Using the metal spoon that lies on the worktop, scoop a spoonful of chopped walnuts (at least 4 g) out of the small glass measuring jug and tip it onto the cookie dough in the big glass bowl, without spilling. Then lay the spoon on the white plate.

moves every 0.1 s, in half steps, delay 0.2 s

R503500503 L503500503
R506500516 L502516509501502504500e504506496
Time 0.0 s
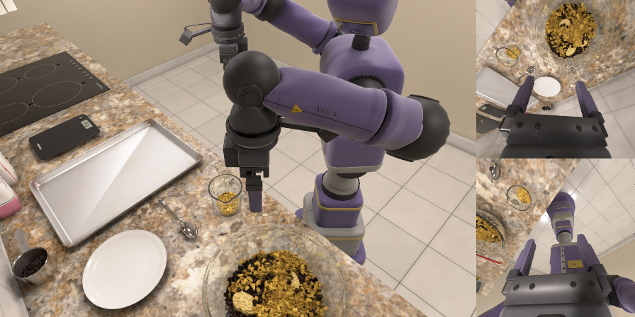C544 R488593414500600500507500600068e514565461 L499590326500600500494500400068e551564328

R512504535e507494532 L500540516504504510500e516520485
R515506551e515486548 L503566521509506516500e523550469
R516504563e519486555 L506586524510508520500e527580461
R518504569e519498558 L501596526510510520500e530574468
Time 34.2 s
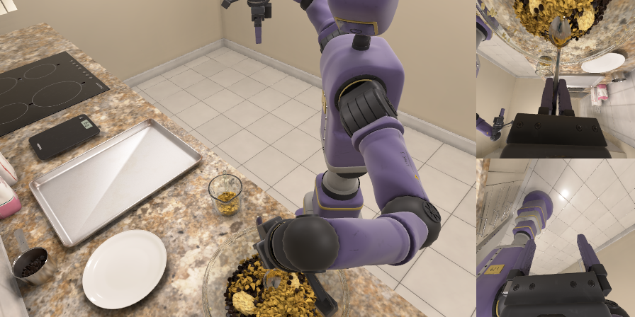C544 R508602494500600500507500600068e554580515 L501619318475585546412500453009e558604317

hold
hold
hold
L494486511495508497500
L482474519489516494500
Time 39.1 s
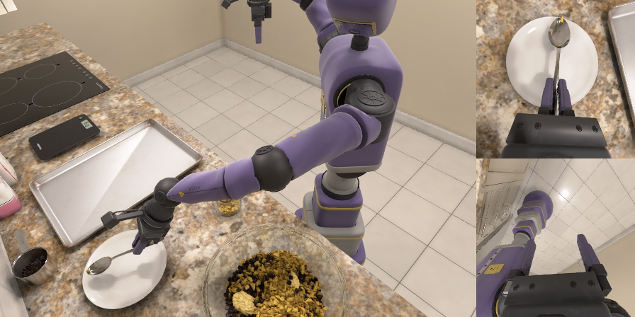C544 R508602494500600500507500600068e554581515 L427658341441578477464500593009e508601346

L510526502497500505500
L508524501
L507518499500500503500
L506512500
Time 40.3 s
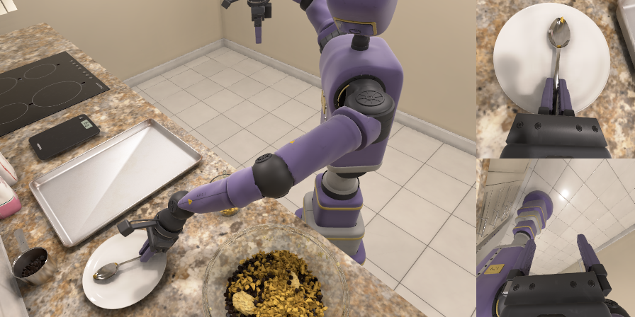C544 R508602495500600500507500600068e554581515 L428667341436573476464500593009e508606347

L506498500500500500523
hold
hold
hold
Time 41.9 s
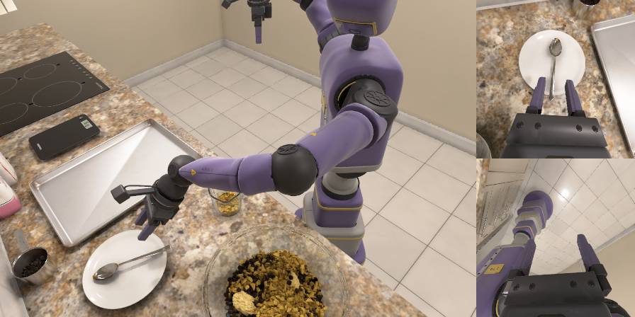C544 R508602494500600500507500600068e554581515 L433640344436573476464500593032e515591337

hold
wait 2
L504498499
L506498498
hold
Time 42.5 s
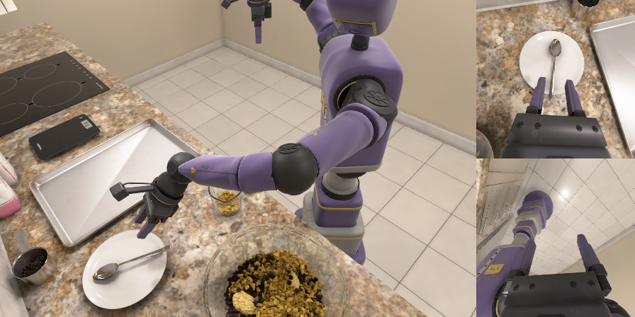C544 R508602494500600500507500600068e554581515 L433640344436573476464500593032e515591337

hold
hold
hold
hold
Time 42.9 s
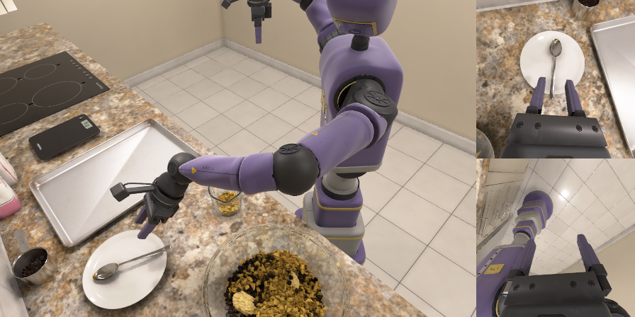C544 R508602494500600500507500600068e554581515 L434640343436573476464500593032e516591337

hold
hold
hold
hold
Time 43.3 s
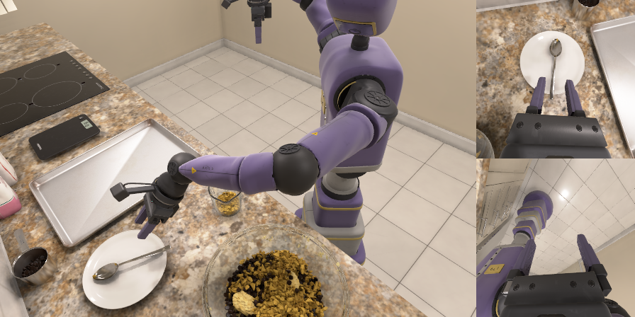C544 R508602494500600500507500600068e554581515 L433640343436573476464500593032e516591337

hold
hold
hold
hold
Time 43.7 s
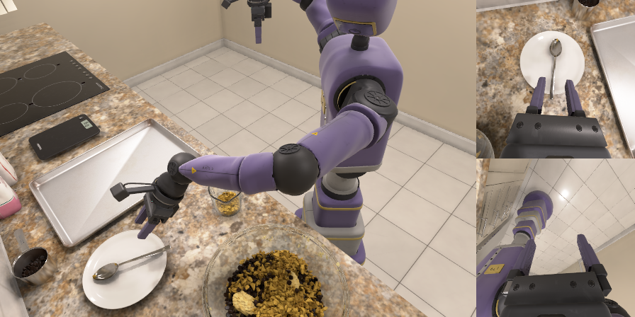C544 R508602494500600500507500600068e554581515 L433640343436573476464500593032e516591337

done
